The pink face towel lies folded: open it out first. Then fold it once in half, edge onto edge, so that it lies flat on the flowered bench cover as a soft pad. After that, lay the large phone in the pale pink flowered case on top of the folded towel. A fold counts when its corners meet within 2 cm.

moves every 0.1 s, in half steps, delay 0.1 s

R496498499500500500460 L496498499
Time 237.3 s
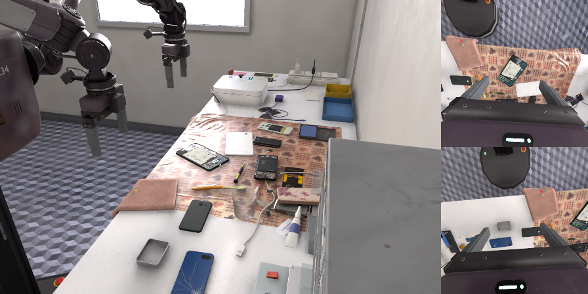C529 R430606435500600500528500596110e376504383 L461602536500600500528500596110e388521550

R497500497500506500460
R495502495500514500460
R494504490501528498500
R493504486499546498461
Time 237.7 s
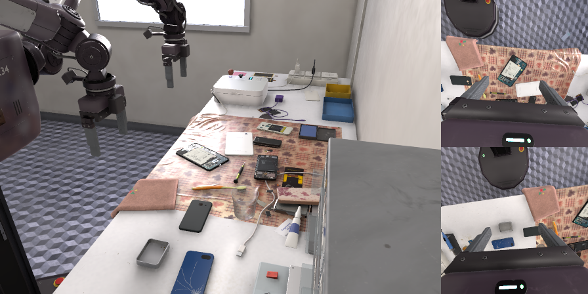C529 R430606434500600500536500593096e377504382 L461602536500600500528500596110e387521550

R491508479498560499500
R487510478498570499500
R488510476497574497500
R490510477497576497500
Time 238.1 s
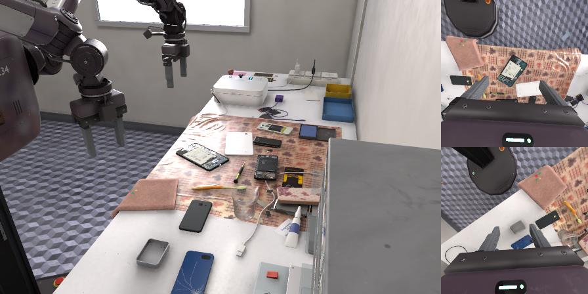C529 R428608430500600498575501566064e379506377 L461602536500600500528500596110e387521550

R490510477499576498500
R488510476499574498500
R488510476496574499500
R487510478496576501500e512514487
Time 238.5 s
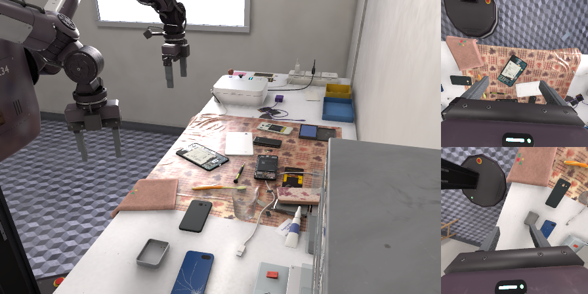C529 R426611425500600496599500514064e382509371 L461602536500600500528500596110e387521550

R487510478498576501500e513516483
R488510476498576499500e514518479
R488512476498576501500e514520477
R485510477498576501500
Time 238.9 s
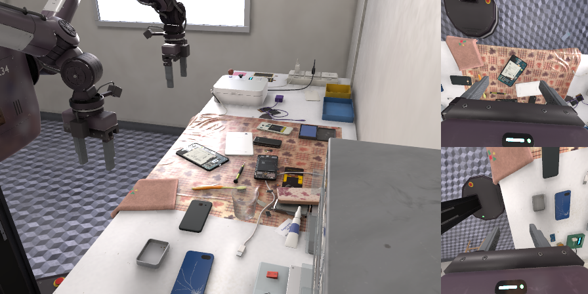C529 R424613420497600495590501456064e384513367 L461602536500600500528500596110e387521550

R487510478498576501500
R487510478498576501500
R487510478498574501500
R487510480498574501500
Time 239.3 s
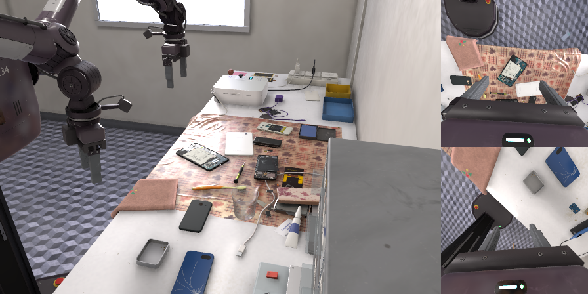C529 R421616416492600496550501414064e386518360 L461602536500600500528500596110e387521550

R487510480499576504500e502522469
R487510478501576504500e499522467
R487510478499574502500
R489510480499574502500
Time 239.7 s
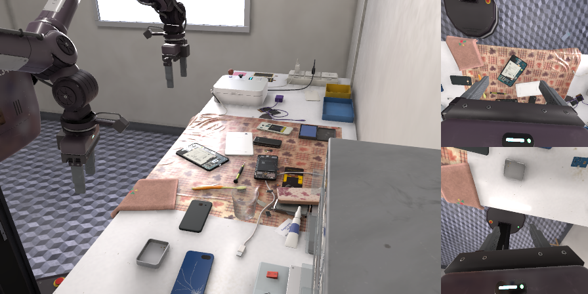C529 R419618411489599501494501400064e386523352 L461602536500600500528500596110e387521550

R489510480501576502500
R489510480501576502500
R489510478499576502500e485524463
R491510479501576502500e481522464
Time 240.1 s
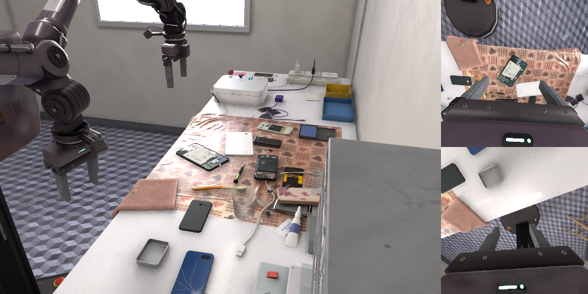C529 R417621407490599508440500420064e384530342 L461602536500600500528500596110e387521550

R491512481504576501500e477528461
R491512481504576501500e475528462
R491510479502576501500
R491508479502574501500
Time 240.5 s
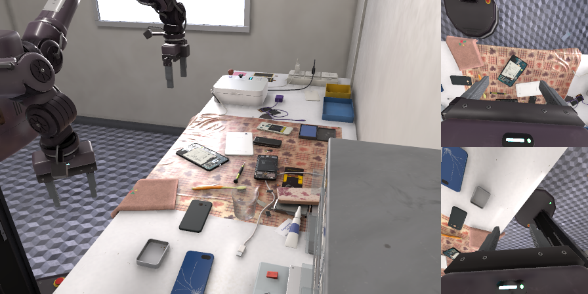C529 R416623403496599515406501467064e379536333 L461602536500600500528500596110e387521550

R491508479504570501500
R493510481504564501500
R493506486502548501500
R496504491499530502500e493502494
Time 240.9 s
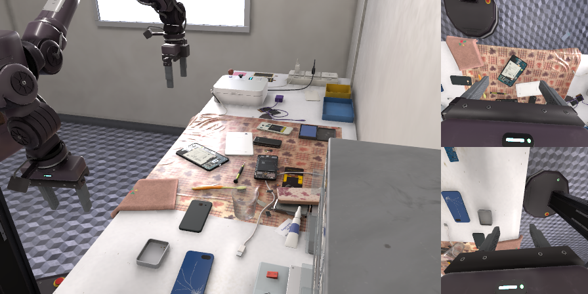C529 R414626398503598517402500518064e373541326 L461602536500600500528500596110e387521550

R497502495500516500500e496498499
R496500499500506500500 L498498499
hold
hold
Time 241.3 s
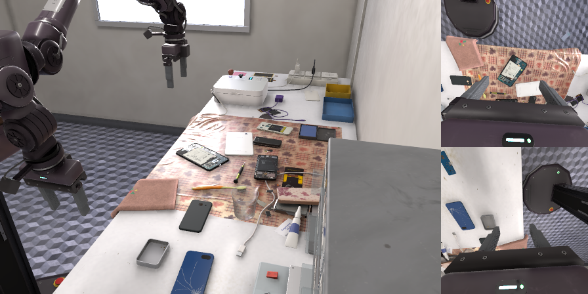C529 R414626398505598517404500528064e371542325 L461602536500600500528500596110e388521550

hold
hold
hold
R497498497
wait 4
L496500501500502500500
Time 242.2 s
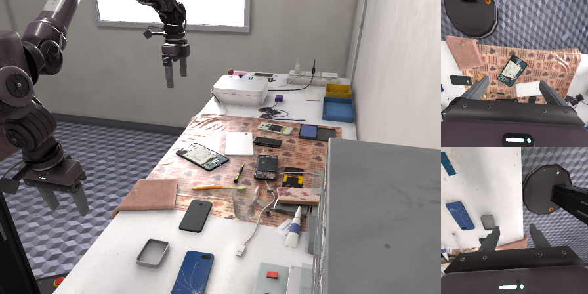C529 R414626397505599517404500528064e371542325 L461602536500600500528500596110e388521550

L495504503498506499500
L492508506496510499500
L489512510496514499500e496516515
L489516511496516499500e495522517
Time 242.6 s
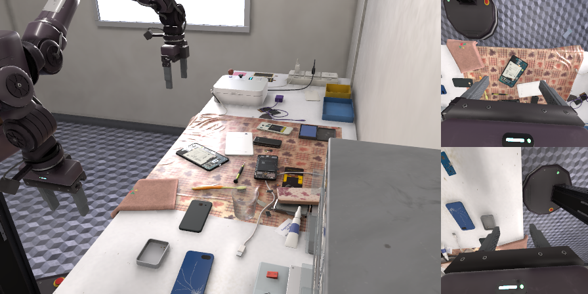C529 R414626397505598517404500528064e371542325 L460604538500600498534502594110e387522551

L489522511494520498500e493524519
L487526511492526498500e492526521
L483532508490532497500e491532525
L484536504490534497500e493538525
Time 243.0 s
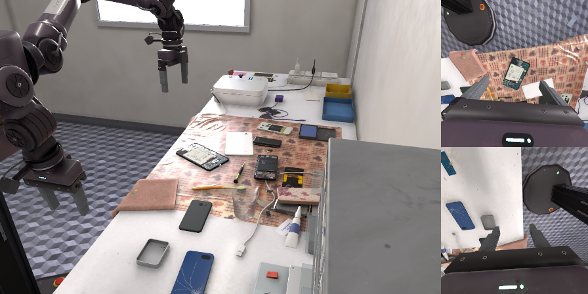C529 R414626397505598517404500528064e371542325 L458609540500600493550506586110e384527556

L484542500491538495500e493542525
L485548494489544495500e495548526
L485550486487548494500e500552525
L485554477488554493500e502556523
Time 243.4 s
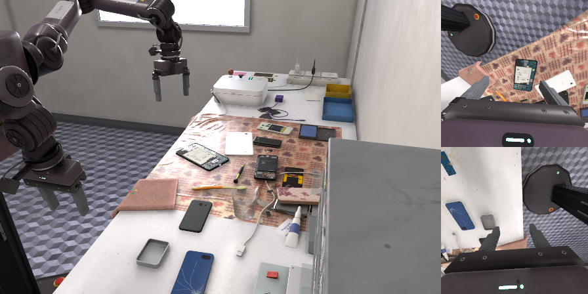C529 R414626398505598517404500528064e371542325 L455620540500599484575511565110e382536562

L486558467486560490500e507560520
L489558458486562490500e514564518
L491556448487566488500e519562513
L492556438486572484500e525562507
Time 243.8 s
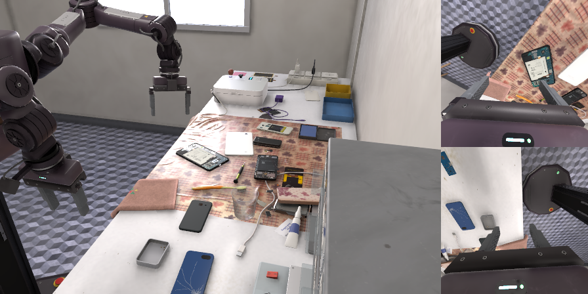C529 R414626398505598517404500528064e371542325 L453633532497596474597510523110e383549566

L492552430486576482500e531562502
R496498499 L495546424487578480500e538562498
L495544418487582480500e545558493
L496536414487584478500
